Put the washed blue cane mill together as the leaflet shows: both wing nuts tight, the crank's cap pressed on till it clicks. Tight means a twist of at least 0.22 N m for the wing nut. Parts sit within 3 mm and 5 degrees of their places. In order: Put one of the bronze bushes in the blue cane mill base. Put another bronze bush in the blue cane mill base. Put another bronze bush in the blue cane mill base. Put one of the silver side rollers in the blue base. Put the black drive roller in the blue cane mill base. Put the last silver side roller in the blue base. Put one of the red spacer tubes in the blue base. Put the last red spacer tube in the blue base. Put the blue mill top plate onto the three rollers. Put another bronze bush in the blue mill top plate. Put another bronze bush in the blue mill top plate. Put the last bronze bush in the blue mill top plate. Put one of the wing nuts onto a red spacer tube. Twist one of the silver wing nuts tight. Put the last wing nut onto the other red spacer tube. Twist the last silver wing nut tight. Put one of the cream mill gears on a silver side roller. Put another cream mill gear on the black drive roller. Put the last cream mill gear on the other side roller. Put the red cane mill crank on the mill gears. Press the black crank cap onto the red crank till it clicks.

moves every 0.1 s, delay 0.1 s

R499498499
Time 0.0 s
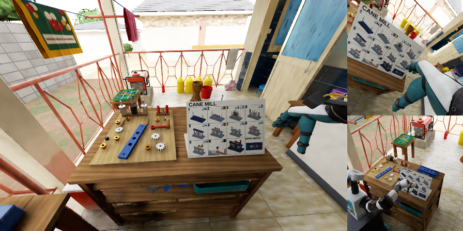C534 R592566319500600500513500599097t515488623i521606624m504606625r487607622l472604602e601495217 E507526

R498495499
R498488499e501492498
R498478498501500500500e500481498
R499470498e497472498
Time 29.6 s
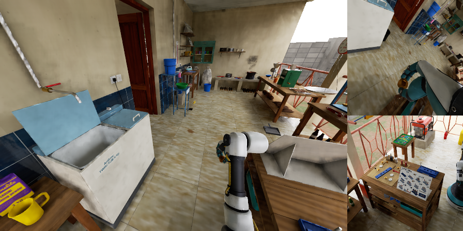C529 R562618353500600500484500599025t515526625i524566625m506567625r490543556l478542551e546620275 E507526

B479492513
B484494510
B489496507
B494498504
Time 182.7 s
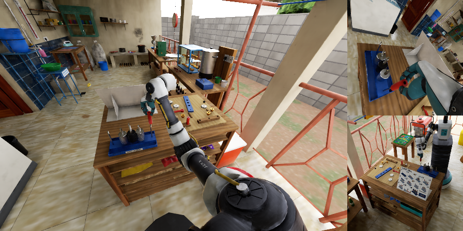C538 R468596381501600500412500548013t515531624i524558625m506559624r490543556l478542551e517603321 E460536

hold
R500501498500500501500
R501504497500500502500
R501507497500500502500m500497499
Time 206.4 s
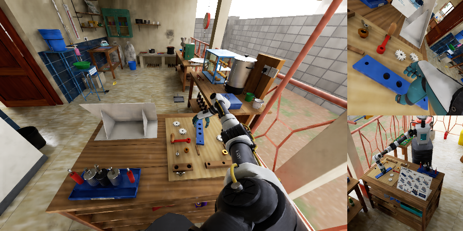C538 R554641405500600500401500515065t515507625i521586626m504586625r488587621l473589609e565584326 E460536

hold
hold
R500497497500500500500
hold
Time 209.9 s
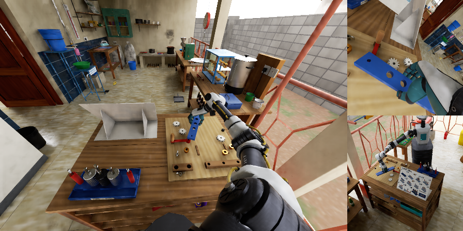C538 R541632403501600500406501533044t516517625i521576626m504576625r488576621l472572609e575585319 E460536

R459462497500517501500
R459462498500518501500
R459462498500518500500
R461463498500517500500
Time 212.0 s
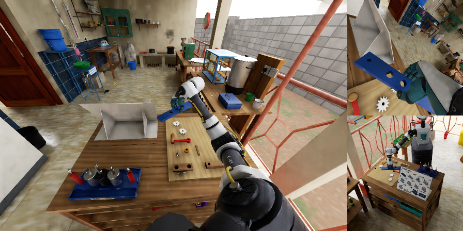C538 R509604403500600500434501575044t516517625i521576626m504576625r488576621l472572609e557594324 E460536

B494508502
B487515503
B479523505
B473531507
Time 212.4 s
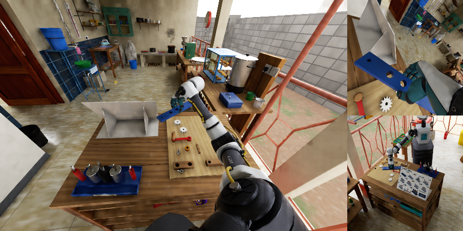C539 R509605402500600499434501575044t516517625i521576626m504576625r488576621l472572609e557594323 E460536

B468537509
B464541510
B461544511
B460545511
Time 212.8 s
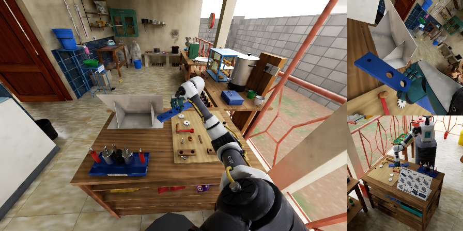C538 R509604403501600500434501575044t516517625i521576626m504576625r488576621l472572609e558594326 E460536

B460545511
B462543510
B465540509
B468537508
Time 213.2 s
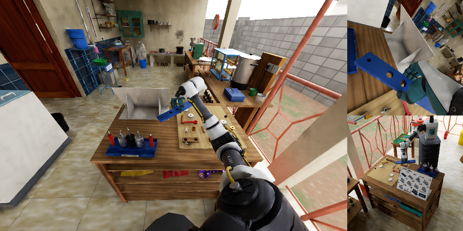C538 R509604404500600500434500575044t516517625i521576626m504576625r488576621l472572609e558594327 E460536

B474530507
B480523506
B486515504
B494507502
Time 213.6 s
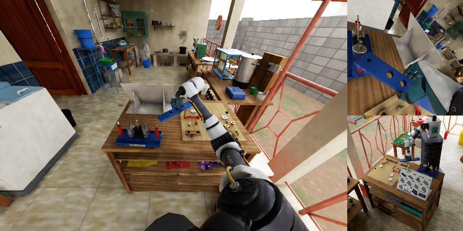C538 R509604404500600500434500575044t516517625i521576626m504576625r488576621l472572609e557594326 E460536

Rm499489498r500495499
hold
hold
hold
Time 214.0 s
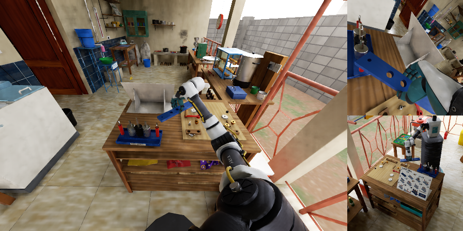C538 R509605404500600499434501575044t516517625i521576626m503576626r488576621l472572609e557594323 E460536

hold
hold
hold
hold
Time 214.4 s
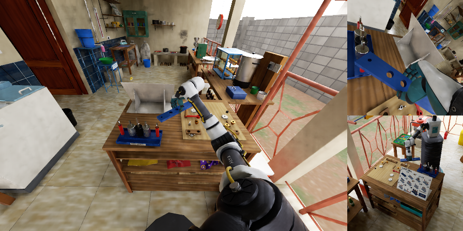C538 R509604403501600500434500575044t516517625i521576626m503576626r488576621l472572609e557594324 E460536

hold
hold
R487494494500505500500
R474492489500510500500
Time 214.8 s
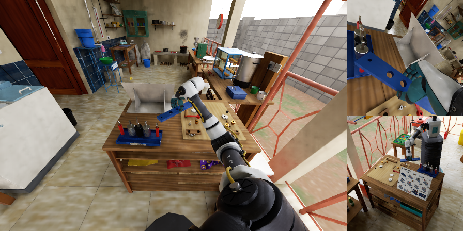C538 R509604403501600500434501575044t516517625i521576626m503576626r488576621l472572609e557594324 E460536

R458491485500515500500t500534490i500480495
R451491484500519499500
R445491482500521500500
R443490481500521500500
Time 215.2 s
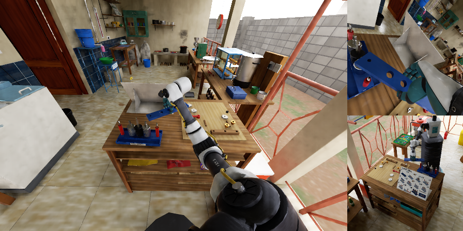C538 R492602399500600499452501588044t515517625i521576626m503576626r488576621l472572609e538602323 E460536

R442490481500521500500
R441491481500520499500
R441492480500520499500
R441493480500520499500
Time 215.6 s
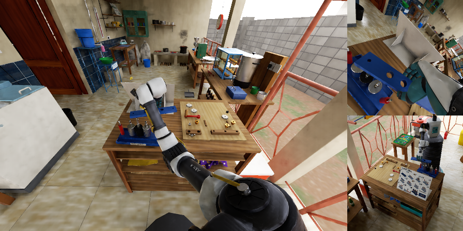C538 R470600392500600499479501598044t515517625i521576626m503576626r488576621l472572609e505604316 E460536

R446495482500518500500
R454498485500515500500
R470503490501510500500
R484507494500506500500
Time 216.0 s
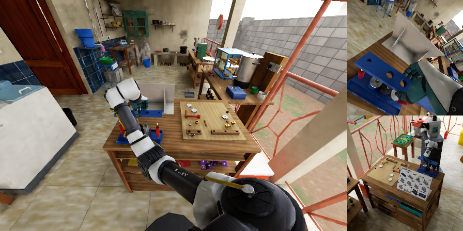C538 R451600386500600499502501600044t515517625i521576626m503576626r488576621l472572609e484598307 E460536

R495505497
R499500498
hold
hold
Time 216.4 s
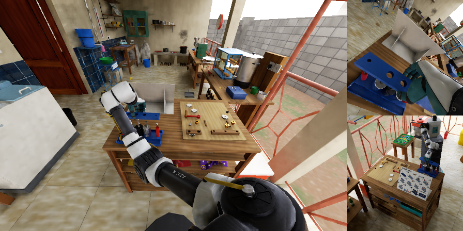C538 R448603386500600499506501600044t515517625i521576626m503576626r488576621l472572609e481597304 E460536

hold
hold
R501496499
hold
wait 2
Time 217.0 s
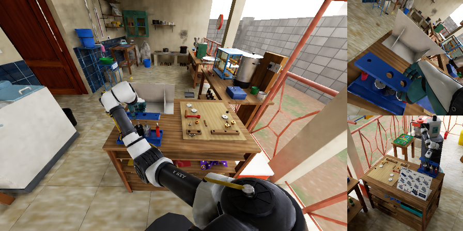C538 R448602386500600499506501600044t515517625i521576626m503576626r488576621l472572609e481597305 E460536

R502498498503498502500
R503500497504497504500
R503506497
R501510498501499502500
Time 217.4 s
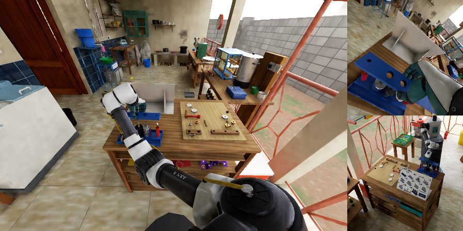C538 R449603386497600501503499600044t515517625i521576626m503576626r488576621l472572609e483600303 E460536

R499514498
R499513498
R500511498
R500509498
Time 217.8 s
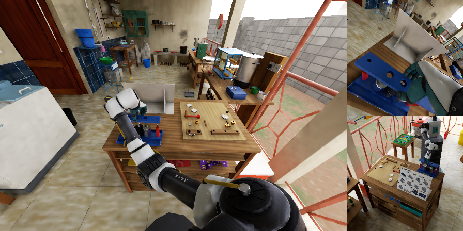C538 R449609386496600502503498600044t515517625i521576626m503576626r488576621l472572609e484604302 E460536

R500507499
R500506498
R500505498502500500500
R500504498
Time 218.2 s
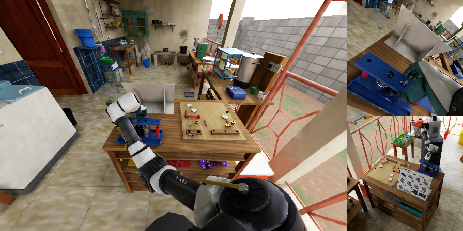C538 R449614386496600502503498600044t515517625i521576626m503576626r488576621l472572609e486606300 E460536

R500505497503500500500
R500505497
R500505497502500500500
R500504499
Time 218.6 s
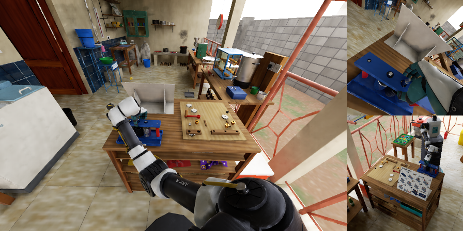C538 R449617385496600505503495600044t515517625i521576626m503576626r488576621l472572609e486608298 E460536

hold
hold
R500496498m501489497
hold
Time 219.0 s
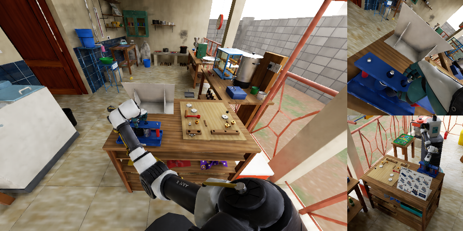C538 R449619385496600506503494600044t515517625i521576626m503576626r488576621l472572609e487609297 E460536

hold
R500500499499500500500
R499504500498500499500
R499505500
R499502499
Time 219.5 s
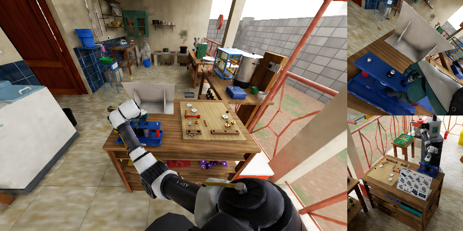C538 R448621386496600504503496600044t515517625i521576626m504576626r488576621l472572609e487609298 E460536

R500499498
hold
hold
R500498499t501526494i499485497m501492498r500497500
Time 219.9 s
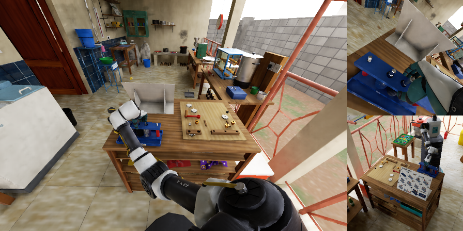C538 R448622386497600504503496600045t515517625i521576626m504576626r488576621l472572609e487609297 E460536

Rt500509499i500495499m500497499r500499500
Rt500499500i500501500m500501500r500501500l500501500
Rt500497500i500503500m500503500r500503500l500504500
R500498498t500496500i500505500m500505500r500505500l500506500
Rt500491500i500510500m500510500r500510500l501512500
Rt500493500i500506500m500506500r500506500
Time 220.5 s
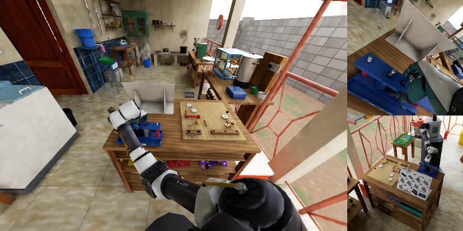C538 R448622386497600504503496600051t515513625i521579626m504579626r487579622l472575609e487609298 E460536

Rt500497500
R500497499t500501500i500499500l500504500
R500490498
R500482498
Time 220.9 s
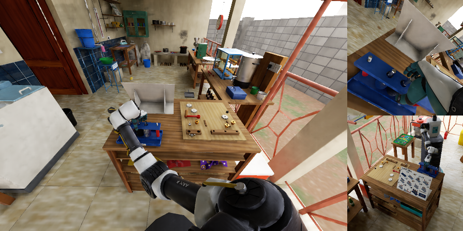C538 R448622386497600504503496600063t515508625i521585626m504585626r487585622l473585609e487609298 E460536

R500477498t500501500
R500475499
R500474499
R500475499
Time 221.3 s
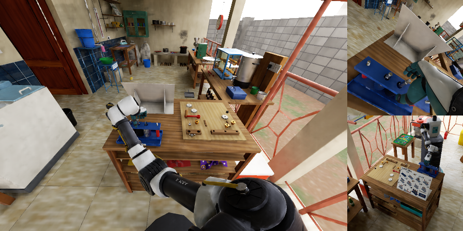C538 R448615386497600504503496600061t515509625i521584626m504585626r487585622l473587609e485607299 E460536

R500477498
R500479498
R500486498
hold
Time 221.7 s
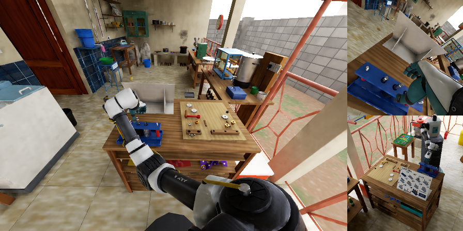C538 R448606386497600504503496600061t515509625i521584626m504585626r487585622l473587609e483603302 E460536

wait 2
Ri500501500
Rt500495500i501506501m500503500r500493499l500498500
Rt500488500i502514500m501510500r501473489l502482499
Rt500482499i502515500m502517500r502457465l505460486
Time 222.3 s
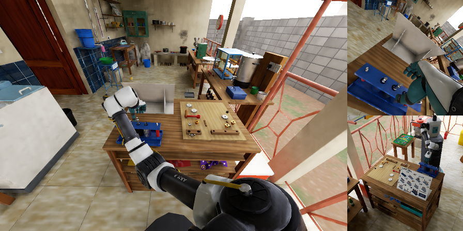C538 R448605386497600504503496600066t515507625i521588626m504587626r488581621l473585610e483602302 E460536

Rt500483498i502514498m502518499r502464450l506455462
Ri501508498r502483458l504472453
Rt500496499l501493467
Rl500501486
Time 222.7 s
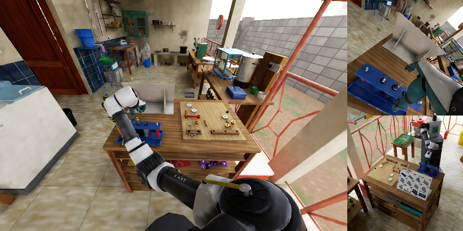C538 R448605386497600504503496600097t515488623i523603625m506606625r490540570l479537568e483602302 E460536

Rr500500498
R507500500500501500500t500511501i501490500m500487500l500500497
R520502503499504500500l500500498
R536505506499507500500t500513501i500491500m500487501
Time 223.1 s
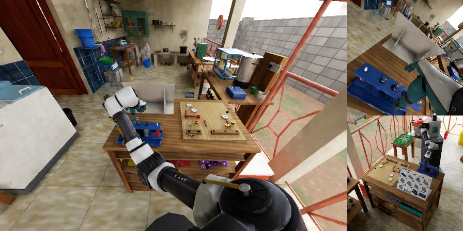C538 R450605386497600504504496600090t515493624i524597626m506600625r490540566l478539560e484602302 E460536

R547508508500509500500t500512500i500491499m500488500
R554509509500510500500t500513500i500489500m500488500
R556510509500510499500t500512500i500489500m500488500
R558509509499510499500t500501500i500499500m500497500
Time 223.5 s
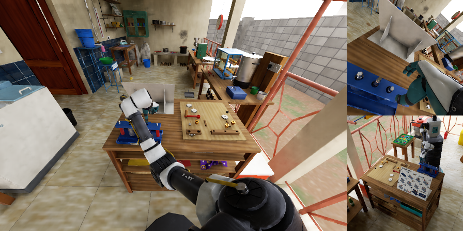C538 R469609390497600504516497599061t515509624i524584626m506584625r490540566l478539560e494608306 E460536

R557509509499510499500t500509500i500496500m500496500r500501499l501500499
R558509509500511500500t500503500i500495500m500496500r500501500l501500500
R557510509500511500500i500495500
R557510509500511500500t500504500
